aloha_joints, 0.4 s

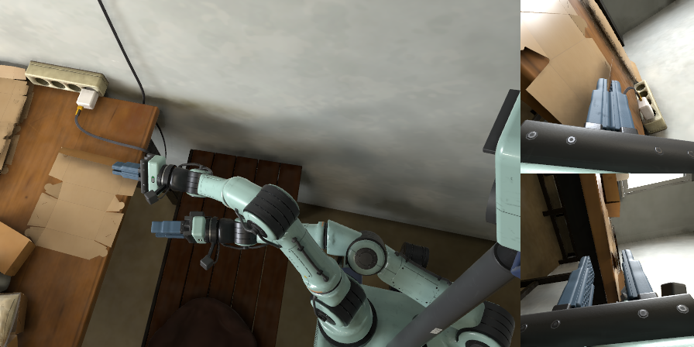R joints -67 93 40 37 94 11 -65, 7 645 -1, -19 98 0, 0 0 100, 38. L joints 62 11 1 103 -144 49 26, 138 788 25, 1 100 -7, 69 5 73, 4. Torso joints 35. Camera -197 318 1103, 34 9 -93, 21 -98 -2
[1.080, 0.200, 0.014, 1.794, -2.509, 0.847, 0.452, 0.05, -1.173, 1.631, 0.689, 0.653, 1.640, 0.193, -1.132, 0.40, 0.035]

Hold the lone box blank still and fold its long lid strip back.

[1.083, 0.185, 0.013, 1.801, -2.505, 0.831, 0.449, 0.20, -1.092, 1.553, 0.701, 0.866, 2.084, 0.223, -1.604, 0.40, 0.037]
